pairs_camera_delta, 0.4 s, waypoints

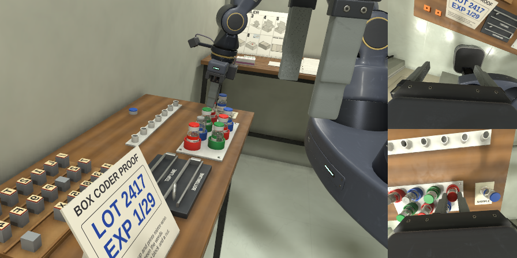R 51 -78 935, -20 89 41, 27 -35 89, 24. L 102 -43 308, -8 92 38, 4 -38 92, 110. Camera 353, 9 -92 -38

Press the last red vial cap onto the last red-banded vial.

R: position x=+0 y=+1 z=+1 rotation rx=-0.1 ry=-0.1 rz=+0.2 grip=-8 | L: position x=+0 y=+0 z=+0 rotation rx=+0.0 ry=+0.0 rz=+0.1
